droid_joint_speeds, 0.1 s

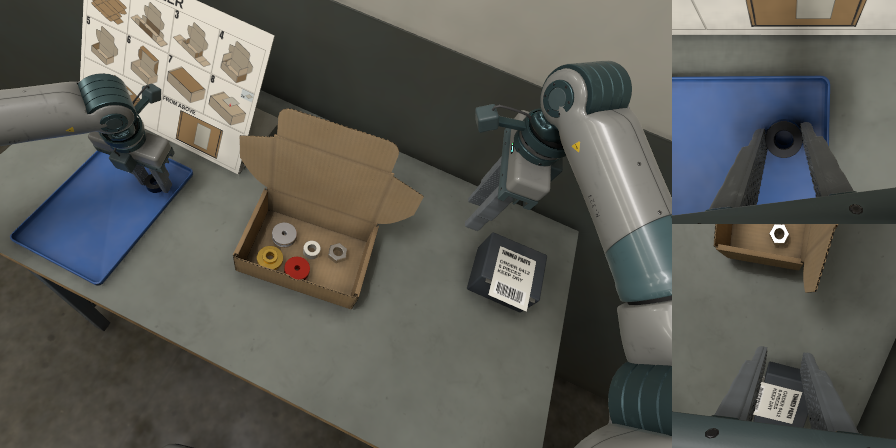R joints 96 47 -80 75 -87 103 -57, 693 -387 236, 0 5 -100, 100 -7 0, 39. L joints 84 34 -95 83 -100 76 -134, 723 214 18, 14 -1 -99, -9 -100 0, 39. Torso joints 658. Camera 266 -156 806, 51 -2 -86, 20 -97 14

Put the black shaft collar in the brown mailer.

[0.00, 0.01, 0.00, 0.01, 0.00, 0.00, 0.00, 0.69, 0.15, 0.03, 0.06, 0.08, 0.10, 0.16, 0.01, 0.76, 0.000]
